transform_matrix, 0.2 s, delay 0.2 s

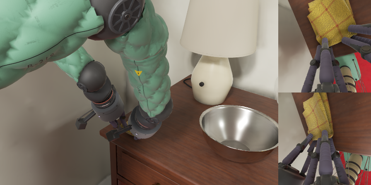R 582 -97 917, 37 52 -77, 29 -85 -44, 16. L 578 -33 913, 46 4 -88, 7 -100 -1, 15. Camera 58 -523 1413, 69 55 -47, 63 -78 1
right matrix: 0.880 0.292 0.374 0.582 0.059 -0.850 0.524 -0.097 0.471 -0.439 -0.765 0.917; gripper: 0.016
left matrix: 0.883 0.073 0.464 0.578 0.061 -0.997 0.042 -0.033 0.466 -0.009 -0.885 0.913; gripper: 0.015

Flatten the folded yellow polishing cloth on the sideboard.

right matrix: 0.907 0.253 0.336 0.569 0.070 -0.879 0.472 -0.100 0.415 -0.405 -0.815 0.949; gripper: 0.056
left matrix: 0.911 -0.036 0.412 0.568 -0.051 -0.998 0.025 -0.029 0.410 -0.044 -0.911 0.942; gripper: 0.055
